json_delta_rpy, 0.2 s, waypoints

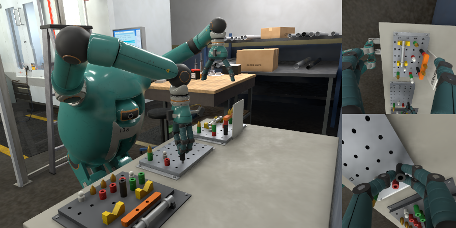R 505 -139 64, 1 -2 -100, 86 -50 1, 8, tips 0 -13 145, 12 12 147, -12 12 147. L 417 333 226, 0 0 -100, 100 -1 0, 126, tips 0 75 145, 12 -74 147, -12 -74 147. Base. Camera 908 -757 390, -56 78 -27, 82 57 -4

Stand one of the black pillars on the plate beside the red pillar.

{"right": {"position": {"x": 0.0, "y": -0.1, "z": -5.1}, "grip": 0.00, "thumb": {"thumb_x": 0.0, "thumb_y": 6.9, "thumb_z": -2.8}, "index": {"index_x": 0.0, "index_y": -5.1, "index_z": -2.0}, "middle": {"middle_x": 0.0, "middle_y": -6.1, "middle_z": -2.0}}, "left": {"position": {"x": -0.1, "y": 0.1, "z": 0.0}}, "base": {"forward": 0.0, "left": -0.1, "turn_left": 0.0}}
